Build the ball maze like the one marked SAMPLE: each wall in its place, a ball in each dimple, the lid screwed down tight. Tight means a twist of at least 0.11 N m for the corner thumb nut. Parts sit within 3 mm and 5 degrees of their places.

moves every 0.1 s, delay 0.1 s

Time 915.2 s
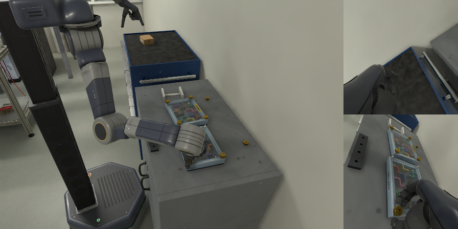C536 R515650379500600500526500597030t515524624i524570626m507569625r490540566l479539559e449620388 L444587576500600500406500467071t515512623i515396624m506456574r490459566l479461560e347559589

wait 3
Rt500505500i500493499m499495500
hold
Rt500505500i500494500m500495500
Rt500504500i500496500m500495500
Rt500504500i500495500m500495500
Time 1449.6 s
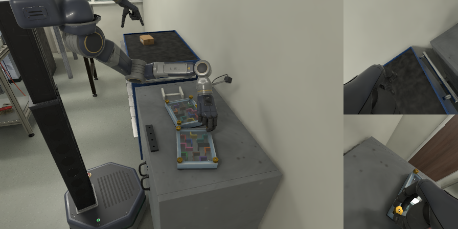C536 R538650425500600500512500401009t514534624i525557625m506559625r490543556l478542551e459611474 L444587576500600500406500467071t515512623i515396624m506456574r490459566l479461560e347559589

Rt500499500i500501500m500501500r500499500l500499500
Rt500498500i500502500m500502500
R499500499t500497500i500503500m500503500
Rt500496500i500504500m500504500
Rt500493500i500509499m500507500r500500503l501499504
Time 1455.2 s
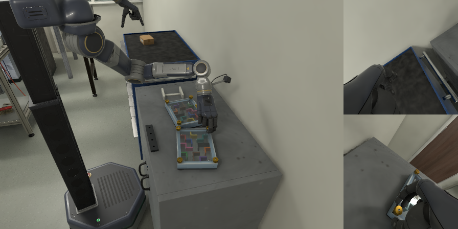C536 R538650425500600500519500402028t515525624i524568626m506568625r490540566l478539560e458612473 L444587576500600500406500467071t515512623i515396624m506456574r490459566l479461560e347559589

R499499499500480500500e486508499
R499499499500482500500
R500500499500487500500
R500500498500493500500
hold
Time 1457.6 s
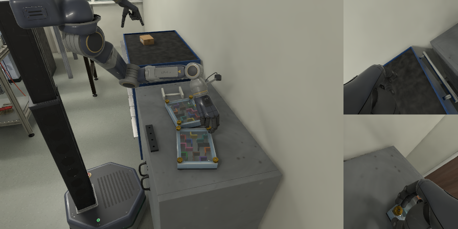C536 R538650425500600500545500411025t515525624i524566626m506567625r490540566l478539560e452616472 L444587576500600500406500467071t515512623i515396624m506456574r490459566l479461560e347559589

Rt500506500i500494500m500495500
Rt500506500i500494500m500495500
Rt500505500i500499500m500499500
Rt501507498i499494498m500496498
Rt502519493i498489496m500491496r500500498l501501498
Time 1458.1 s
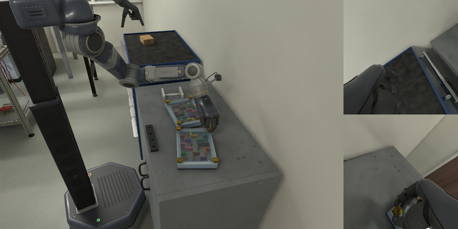C536 R538650425500600500545500411013t515532625i524560626m506561626r490540566l478539560e452616472 L444587576500600500406500467071t515512623i515396624m506456574r490459566l479461560e347559589

Rt503529487i497483493m499486493r500500497
Rt504530487i496483493m499485493l501501497
Rt503521492i496487495m500490495r500500497
Rt503519492i496488495r500500497l500500498
Rm500492496r500500497l500500498
Rr500500497l500500498
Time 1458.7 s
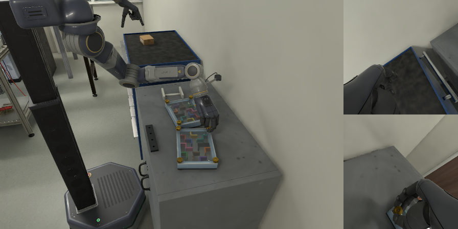C536 R538650425500600500545500411010t514533624i524559626m506559625r490540561l479540556e452616472 L444587576500600500406500467071t515512623i515396624m506456574r490459566l479461560e347559589

hold
Rr500501497l500501498
hold
hold
R499499499500503500500r499501499l500501498
R499500499500507500500
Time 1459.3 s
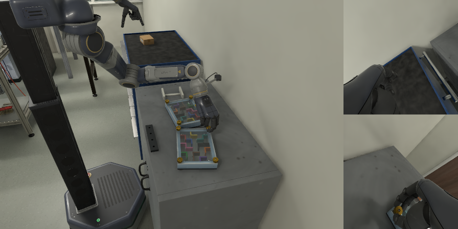C536 R538650425500600500545500411010t514533624i524559626m505559625r490541557l479541553e452616472 L444587576500600500406500467071t515512623i515396624m506456574r490459566l479461560e347559589

R499500499500513500500
R499499499500518500500t504520493r500501499
R499499499500520500500
R499500499501521500500t506521492i497487495m501490496r500501499
R498500499501519500500t506523491i497486495
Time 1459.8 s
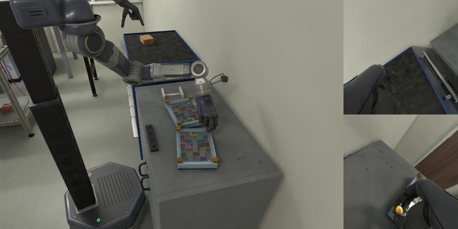C536 R538650425500600500521499402010t513534624i524558625m505560625r490542556l478542551e457612474 L445587576500600500406500467071t515512623i515396624m506456574r490459566l479461560e347559589

R498499499500514500500t506526489i497485494m500487494
R498499499500509501500t506528488i497484494m499485493
hold
Ri496486494
Rt507529488
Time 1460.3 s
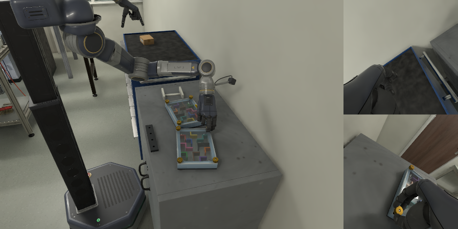C536 R538650425500600500498500400009t513534624i525556625m506560625r490543556l478542551e463608474 L444587576500600500406500467071t515512623i515396624m506456574r490459566l479461560e347559589

R498500499
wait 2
Rt508527489
Rt504514496i498494498m500493497
Rt500499500i500501500m500500501
Rt500499500i500502500m500502500
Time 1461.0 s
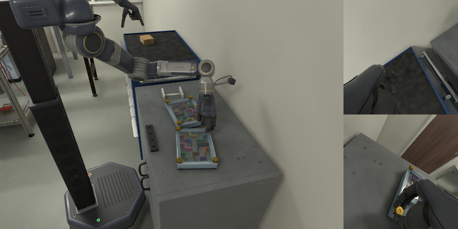C536 R538650425500600500498500400010t513533624i524557625m506561625r490543556l478542551e463608474 L444587576500600500406500467071t515512623i515396624m506456574r490459566l479461560e347559589

Rt500498500i500503500m500503500
Rt501497500i500503500m500504500
Rt501493500i500510500m500508500r500499502l500499502
Rt502494500m500505500r500499504l500499503
Rt502497500i499506500r500497505l501498506
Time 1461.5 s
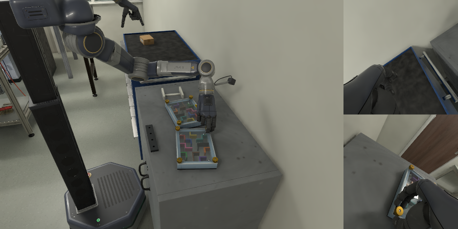C536 R538650425500600500498500400024t513527624i525565625m506568626r490542557l478541552e463608474 L444587576500600500406500467071t515512623i515396624m506456574r490459566l479461560e347559589

Rr500499506l500499504
Rr500500504l500500503
Rr500501503l500500502
Rr500500502
Rr500500502
Rl500500501
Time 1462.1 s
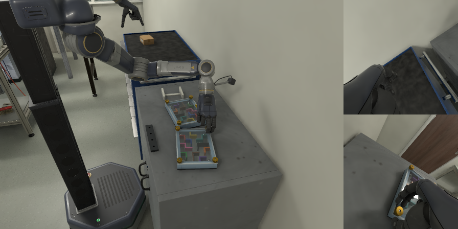C536 R538650425500600500498500400028t515525624i524568625m506569626r490541566l478540559e463608474 L444587576500600500406500467071t515512623i515396624m506456574r490459566l479461560e347559589

Rr500500501
hold
Rl501499501
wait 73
R498499498500494500500
R498499498500487500500e488506502
R498499499500481499500e483509501
R499500499500477499500e481512499
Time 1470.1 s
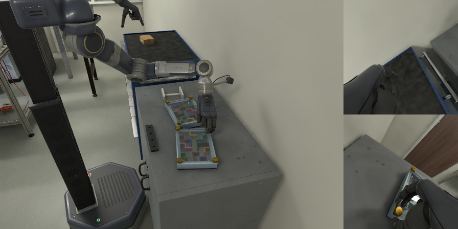C536 R537650425500600500508500400028t515525624i524568625m506569626r490541566l479539560e460610474 L444587576500600500406500467071t515512623i515396624m506456574r490459566l479461560e347559589

R499500499500479500500
R499500499500484500500
R500500499500491500500
hold
hold
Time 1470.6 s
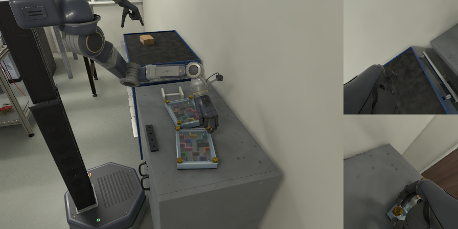C536 R537650425500600500540500408028t515525624i524568625m506569626r490541566l479539560e453615473 L444587576500600500406500467071t515512623i515396624m506456574r490459566l479461560e347559589

hold
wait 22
Rt500504500i500495500m500494499
hold
Rt500504500i500495500m500494500
Rt500503500i500495500m500495500
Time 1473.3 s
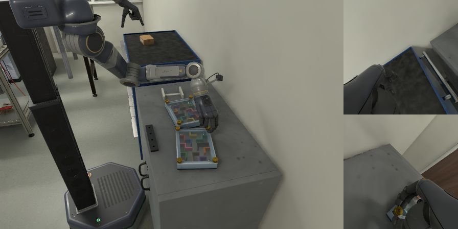C536 R537650425500600500539500408019t515529624i524564625m506563625r490541566l479539560e453615473 L444587576500600500406500467071t515512623i515396624m506456574r490459566l479461560e347559589

Rt500503500i500495500m500495500
Rt500503500i500494500m500495500
Rt500499500i500494500m500500499
Rt501507498i499496498m500496498
Rt502519493i498492496m499491495r500500497l500500498
